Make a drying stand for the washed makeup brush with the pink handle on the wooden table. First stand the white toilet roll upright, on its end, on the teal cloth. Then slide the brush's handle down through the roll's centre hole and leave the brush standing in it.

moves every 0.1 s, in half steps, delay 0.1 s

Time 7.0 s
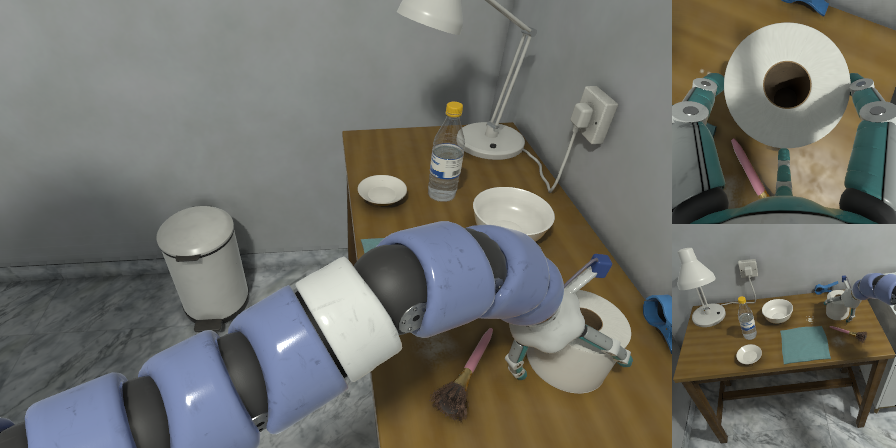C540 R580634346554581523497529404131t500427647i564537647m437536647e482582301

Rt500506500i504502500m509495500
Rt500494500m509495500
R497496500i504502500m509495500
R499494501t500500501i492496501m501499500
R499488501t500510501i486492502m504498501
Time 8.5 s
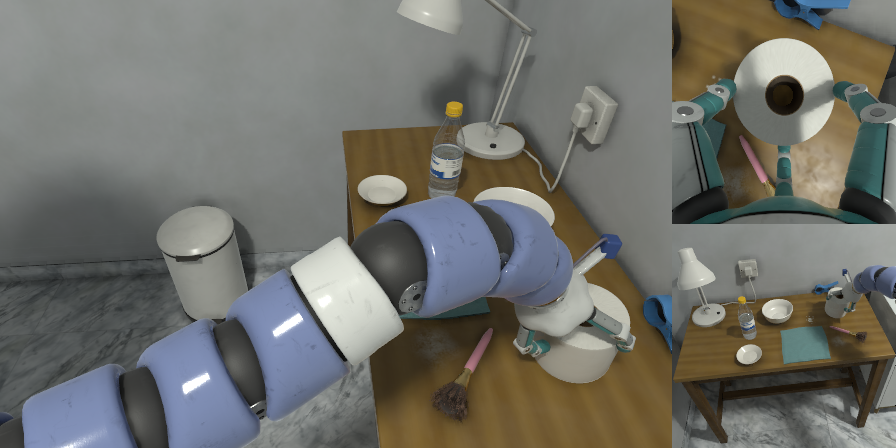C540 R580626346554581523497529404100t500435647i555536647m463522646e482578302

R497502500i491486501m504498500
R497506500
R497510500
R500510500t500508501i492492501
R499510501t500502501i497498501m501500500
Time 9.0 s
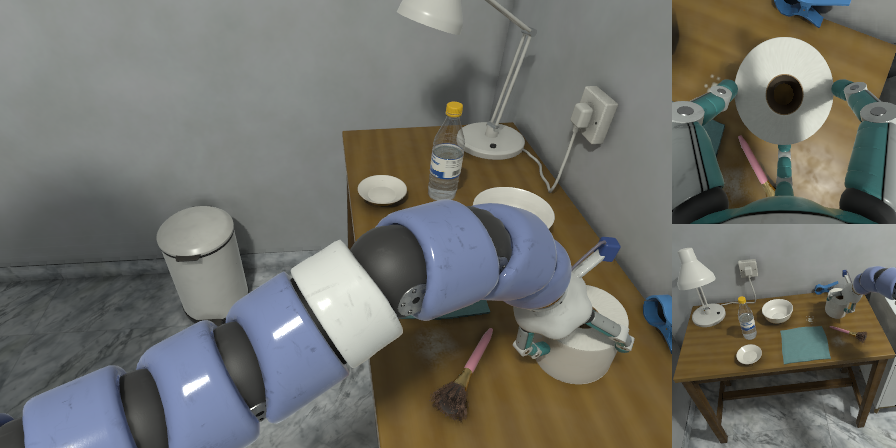C540 R580627346554581523497529404098t500436646i556533647m464522646e482579302

R500512503t500499500i500502500m498501500
R502518504t500498500i501503500m496502500
R502522507t500496500i503503500m494503500
R503522508t500487499i513507499m479511500
R500520508t500483499i515507499m471516501
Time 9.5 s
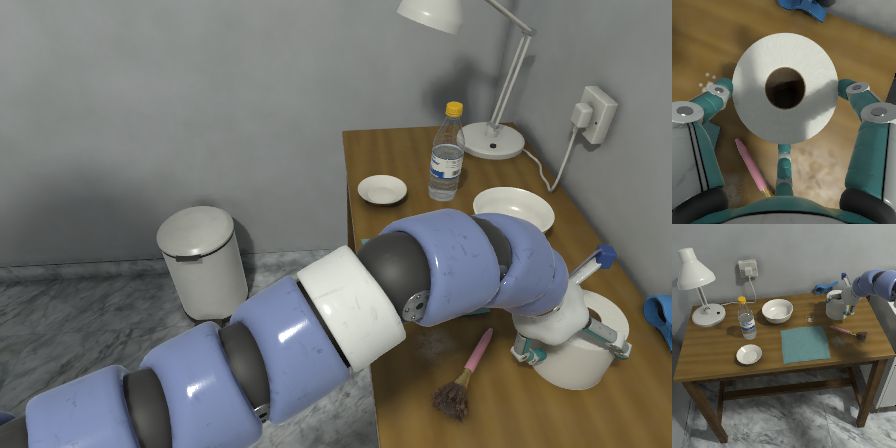C540 R581632347554581523497529404107t500432647i559537647m460524646e483579302

R500514506t500491500i511504499
Rt500497500i503500500
Ri498498501
Rt500501500i496497500
Rt500502500i497498500
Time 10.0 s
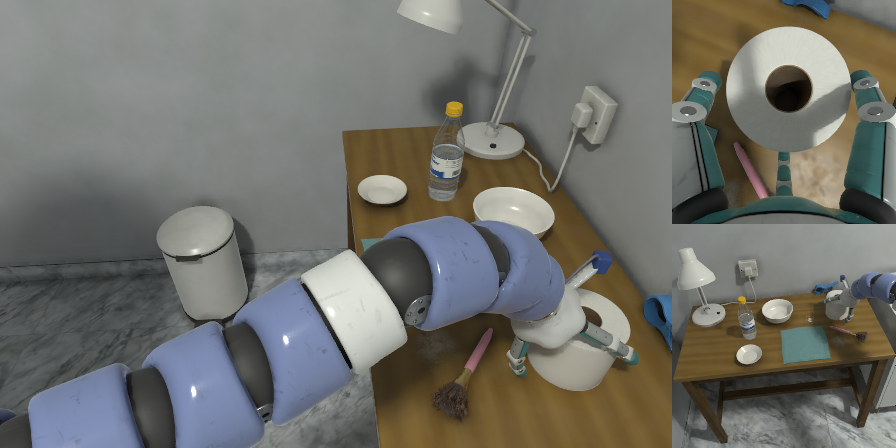C540 R581634348554581523497529404142t500419646i571541646m432539647e483580302

Rt500508501i496497500m504498500
R496500499t500513500i489494500m509495499
R496502496t500511500m509495499
R496502496t500508500i501501500m509495500
Rt500497500m510494500
Rt500495500i498498500m501499500
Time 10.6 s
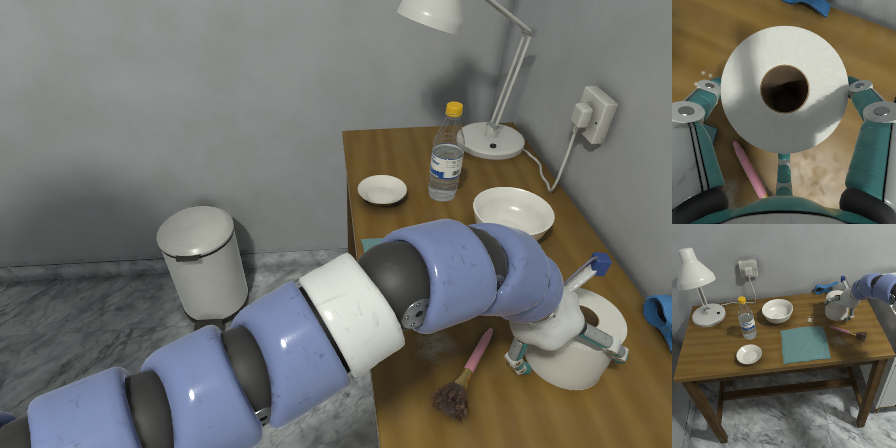C540 R581635347554581523497529404122t500431646i562536646m442533647e482581302

Rt500499501i489493501m504498501
R497492500t500508502i482489502m509495501
R496488502t500512501i482490501m513492500
R497476503t500511501i485490501
R499466501t500513500i486487500m508495499
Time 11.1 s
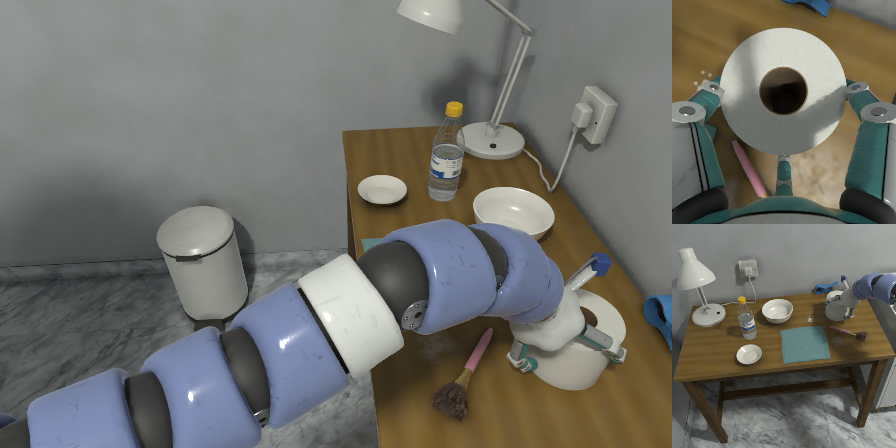C540 R581634347554581523497529404110t500431647i556536647m454527648e482581302

R500458500t500512501i489485501m506497500
R500460500m505498500
R499472501t500510501i489484500
hold
hold
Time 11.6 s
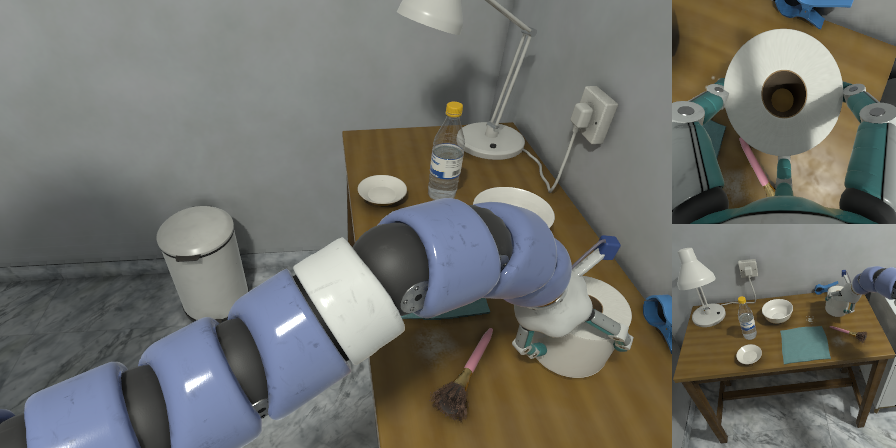C540 R581627347554581523497529404103t500434647i554534647m458525647e483578302

hold
Ri490486500
hold
R497492500
R496484502
R490474508500498500500
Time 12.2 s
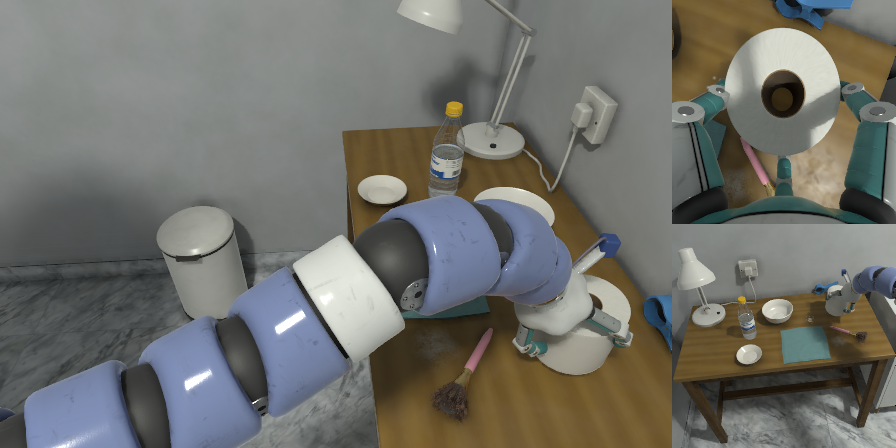C540 R580627347554581523497529404101t500435647i553531647m459524647e482578302

R480466517500496500500
R461466534500494500500
R442468552501492499500
R424480571500488500500
R409494582500486500500
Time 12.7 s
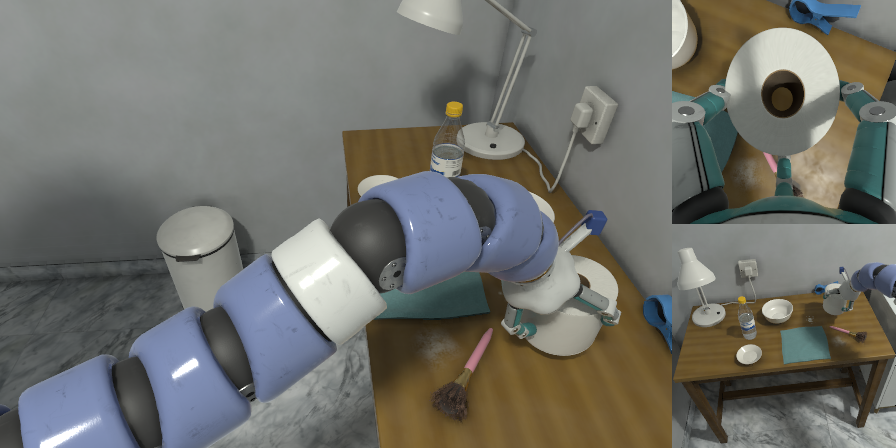C540 R575620352554581525500530404100t500435647i553531647m459524647e479578306

R404496588500484500500
R399500590500484500500
R401500588500484500500i491488500m501498500
R402506589499484501500
R409510585500486500500
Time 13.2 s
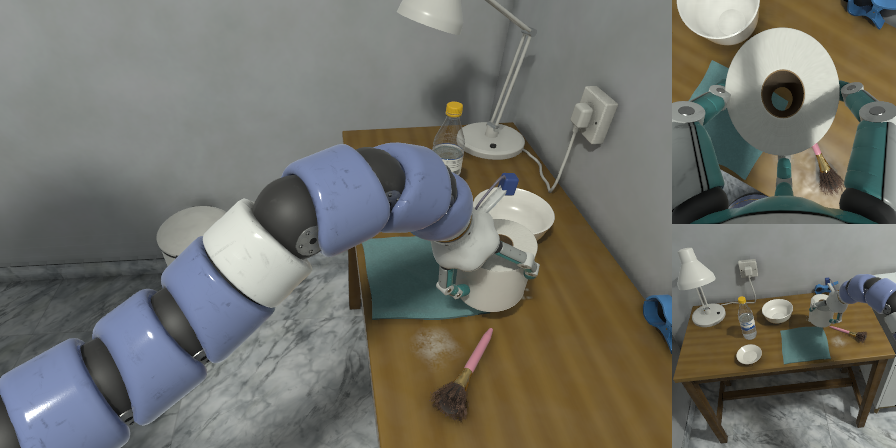C540 R554619371550581531511530405100t500435647i553531647m459524647e464584318

R414518576500488500500
R425534564500490500500
R441546549499490501500
R463550531
R477544519500496500500
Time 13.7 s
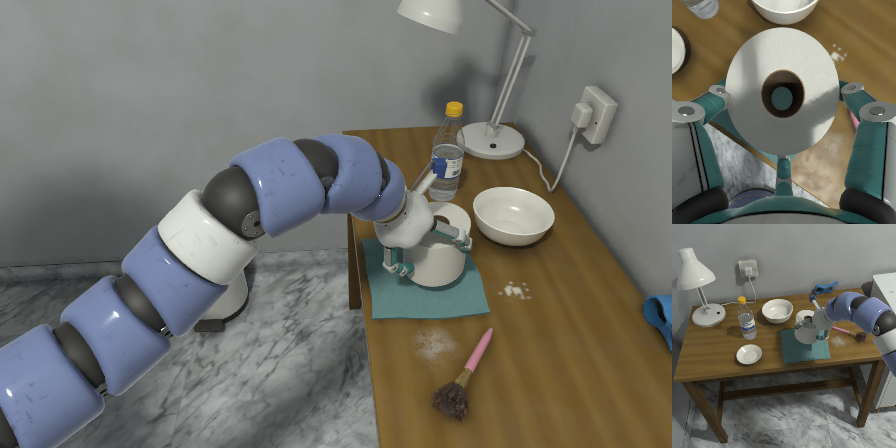C540 R537625387547581536520530407100t500435647i553531647m459523647e451590328

R489534509
R494524503
hold
R497506500t500506501i493492501m501500500
R497502500t500502500i498497500m500499500
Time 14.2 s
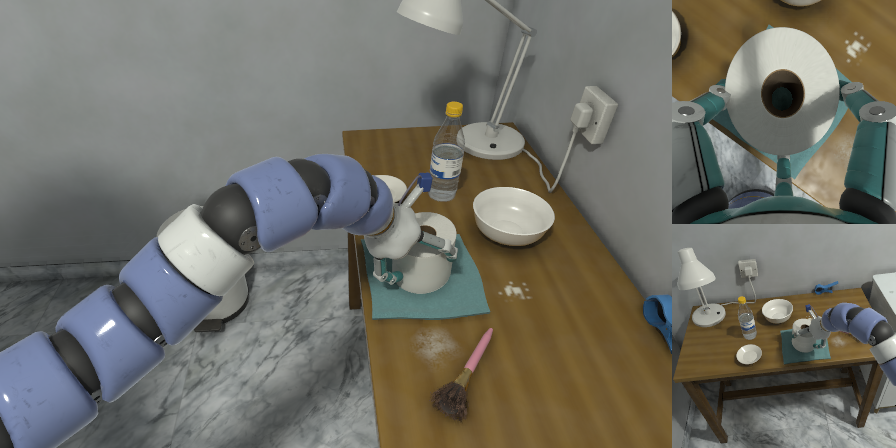C540 R534632389546581536522530407100t500435647i553530647m459523647e448594329

R497500500t500499500i501501500m499501500
R499498499t500497500i502502500m497502500
Rt500496500i503503500m495503500
Rt500486499i514508500m477513500
Rt500481498i516509500m474515500
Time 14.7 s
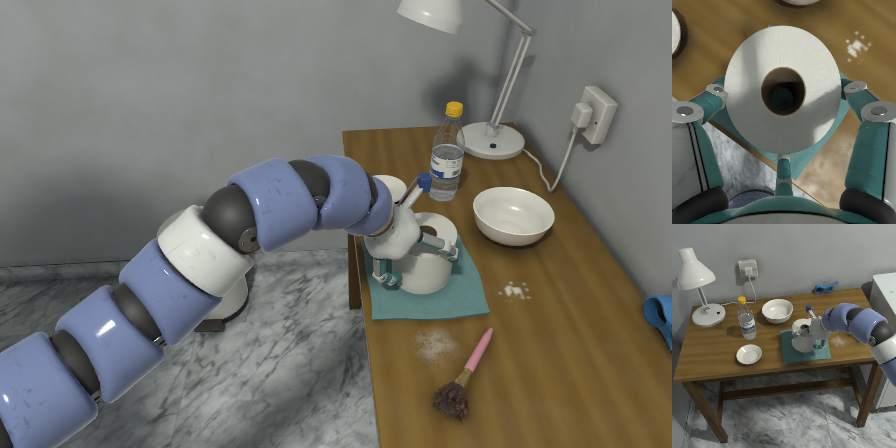C540 R534633389546581536522530407107t500431647i557533647m457525647e448594329

Rt500487499i511506500m478513499
Rt500497500
Rt500503501
Rt500503501
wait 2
R496494499t500501500
R491484495t500502500i498499500m501499500
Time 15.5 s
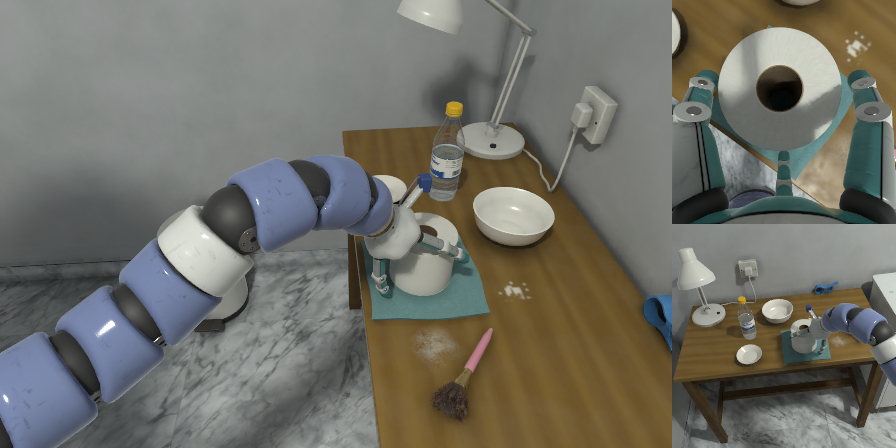C540 R534632389546581536521530407142t500417646i571541647m429541647e448594329

R482468487t500501500i499500500m501500500
R474452479499498499500t500502500i499499500m501500500e473482505
R470440470494492497500t500504502i495497502m505498502
R470434465490484496500t500504500i497498499m503498499
R480446460480470492500t500502501i498499501m502498501
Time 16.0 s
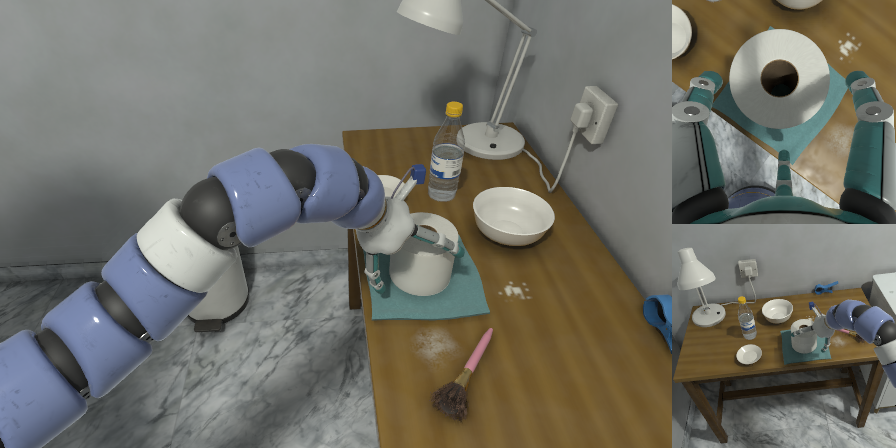C540 R530625386546581537523529407142t500420647i569540648m431540647e444592329

R494458459471456487500t500505501i495497502m506496502
R508476459464442483500t500500499i501500500m499500500
R515488460458434481500t500502501i495497501m504498501
R519498458457428482500t500500499i501501498m499501498
R519500458457424482500t500503499i500500498m500500498
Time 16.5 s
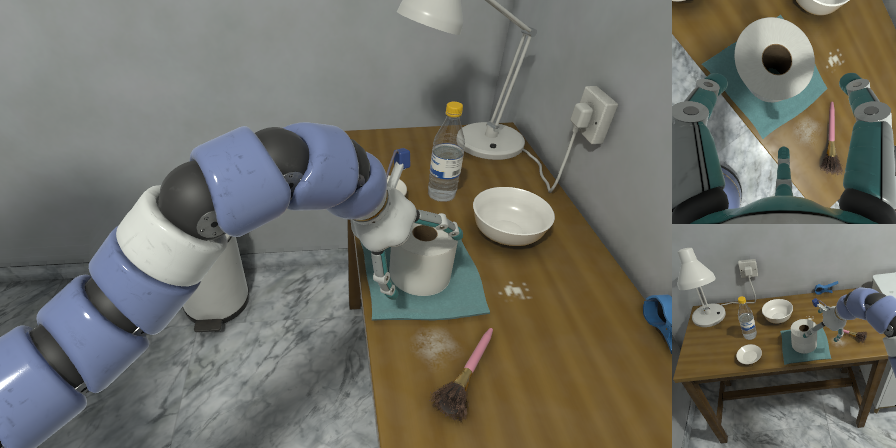C540 R529617377542584534556506417134t500424647i565537649m435537648e446588327

R521502459458422484500i500501498m500500498
R519502458458422484500t500504499i498499499m502499499
R518504460461422483500t500504500i497498500m503498500
R518502460462420485500i497498500m504498500
R519504461464420486500t500503500i497498500m504498500
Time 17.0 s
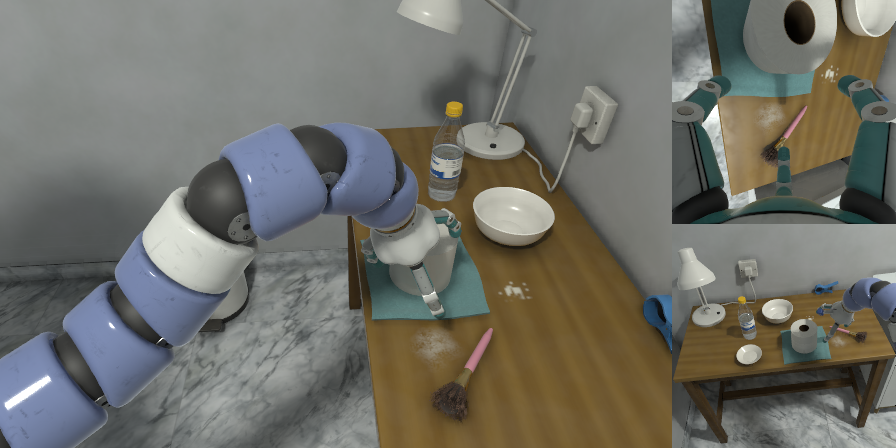C540 R533619367535589529591476466126t500430647i562536647m438536647e456585322

R517506464464420486500i497498500m504498500
R515508462465418487500t500502500i497498500m504498500
R512510463467418489500t500502500i496498500m504498500
R513508465468416490500t500503500m504498500
R514510467470416491500t500503500i496498500m504498500
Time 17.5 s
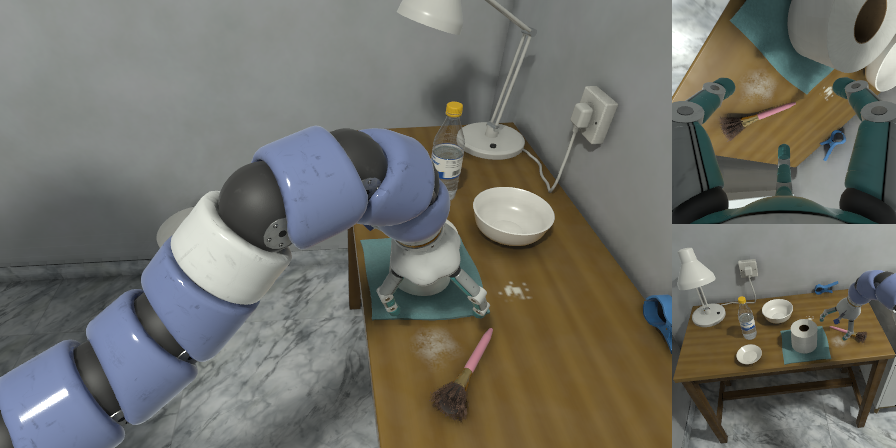C540 R537621359528593524588466532116t500433647i558533647m444533647e464582316

R514510467471416490500t500503500i496498500m504497500
R513512468473416491500t500503500i496498500m504497500
R510512468474416493500t500503500i496498500m504498500
R510514468474416496500t500498500i496498500m504498500
R507516471476414497500i496498500
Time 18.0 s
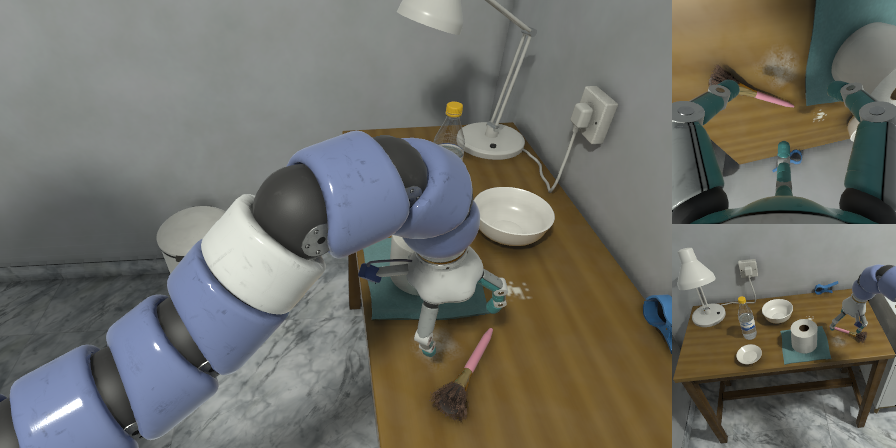C540 R540624351521596518547474585104t500438647i552530647m449529647e471579311

R507518474477414495500t500497500i496497500m504497500
R507516474479412497500i496497500
R509514476480412498500t500506500i498498500m503498500
R507514477482412499500t500511500i493496500m507496500
R505520480483414501500t500514500i497498500m503499500
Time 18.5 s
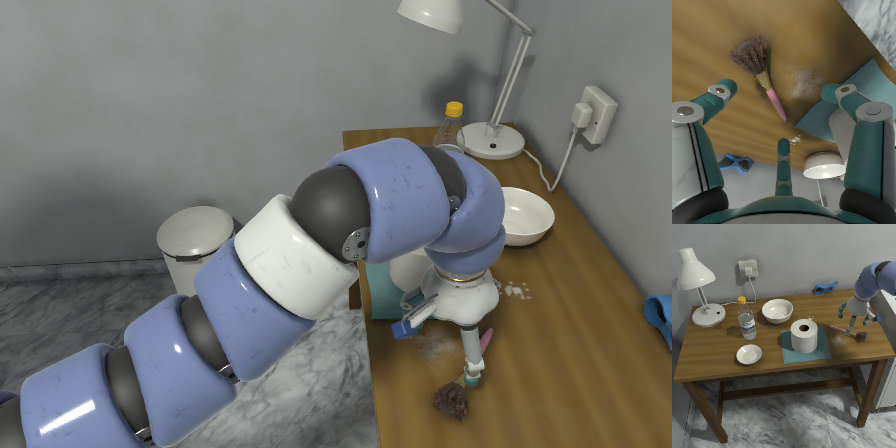C540 R542628345513598512483490598097t500436647i547527647m454526647e477576308

R504520484486416501500t500504500i495498500m505498500
R504518487487422502500t500502500i500501500m499501500
R502514489490434502500t500501500
R502510491492450500500i498498500m502499500e515476489
R503504494496470499500t500506500i492495499m507495499
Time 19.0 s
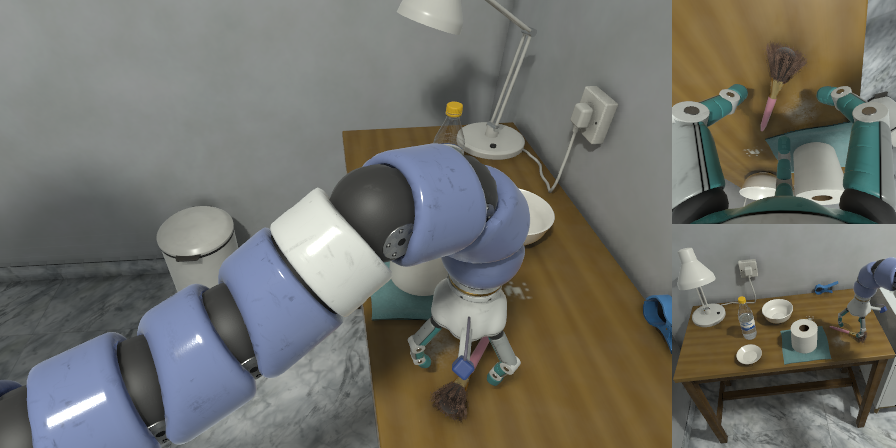C540 R543633341505600507429499570085t500447647i543525647m458525647e482572307

Rt500502500i501500500m499500500
hold
hold
R497498500500500500500
R497500500t500506500i495497500m506497500
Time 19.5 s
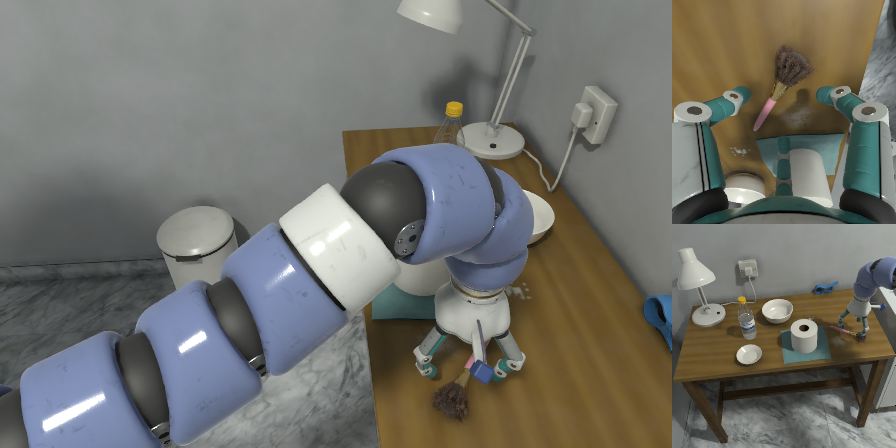C540 R544633340504600505420500560082t500450647i543525647m458524647e483570306

R497504500t500512500i490494500m510494500
R499512499t500512500i490494500m510494500e504496490
R500528497t500512500i489494500m510494500e509496484
R501542496t500503499i496498499m504498499e509496478
R500552497t500506498i492495498m508495498e512498478
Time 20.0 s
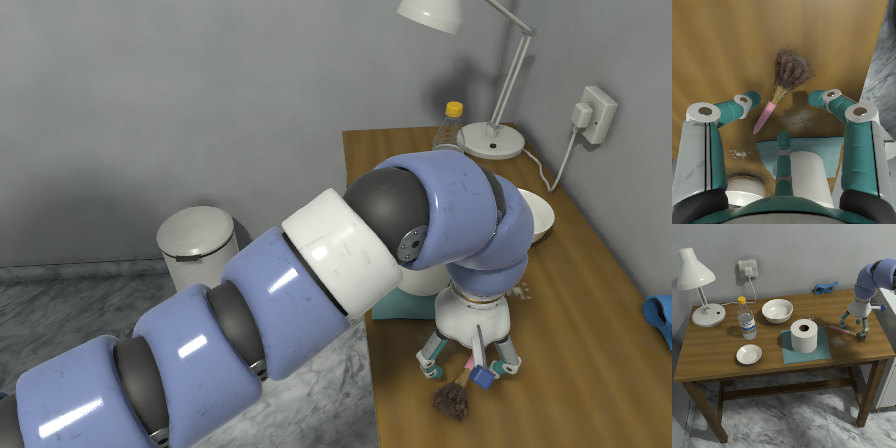C540 R544635340504600505420500560059t500463647i533519647m467519647e483570304

R500548497t500501500i498499500m501499500e509502481
R500540497t500505499i495497499m505497499e507510490
R500528500t500501501i500500501m500500501e501512496
Rt500502500i497498500m504498500
R497506500t500498501i501501501m499501501
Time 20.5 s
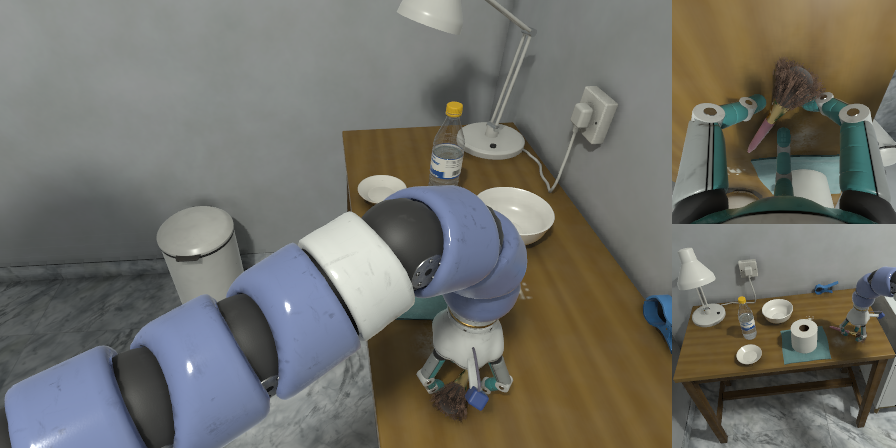C540 R544646339504600505420500560045t500469646i526515646m473515646e484571302

Rt500500501
hold
hold
Rt500506500i497498501m504498500
hold
R499500501t500506499i496498500m504498500
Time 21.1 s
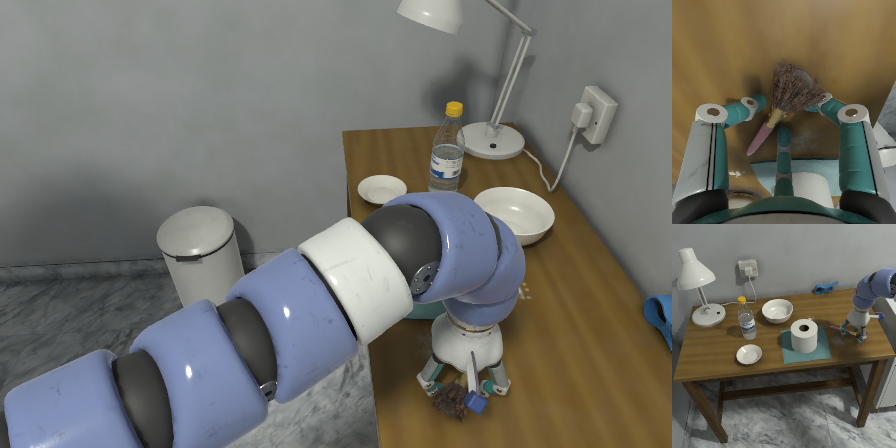C540 R544647339504600505420500560044t500470647i526515646m473515647e484571301

Rt500506500i495497500m504498500
Rt500505500i495497500m504498500
Rt500505500i496498500m504497500
Rt500506500i495498500m504497500
Rt500501500i495497500m504497500
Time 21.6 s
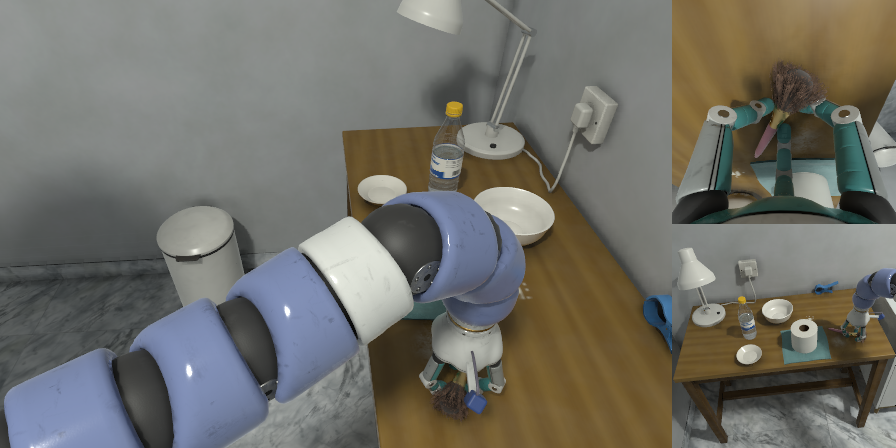C540 R544647339504600505420500560030t500479647i521512647m479512647e484571301

Rm501500500
Ri495497499
Ri495497499
Rt500503499i499499499m502498499
Rt500507497i495496497m507495497
